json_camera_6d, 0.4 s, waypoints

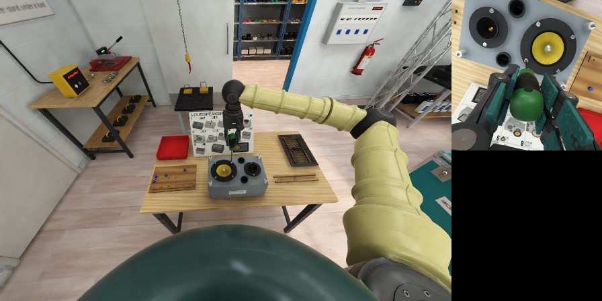R 30 -52 712, 1 67 74, -100 6 -5, 31. Base. Head -5 48. Camera 816, 0 -67 -74
{"arm": {"position": [0.030, -0.052, 0.712], "rotation": [0.081, 0.739, -0.669, -0.997, 0.064, -0.051], "gripper": 0.031}, "base": [0.000, 0.000, 0.000], "head": [-0.087, 0.839]}

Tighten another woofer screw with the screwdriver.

{"arm": {"position": [0.030, -0.048, 0.715], "rotation": [0.212, 0.725, -0.656, -0.977, 0.159, -0.140], "gripper": 0.000}, "base": [0.000, 0.000, 0.000], "head": [-0.086, 0.838]}
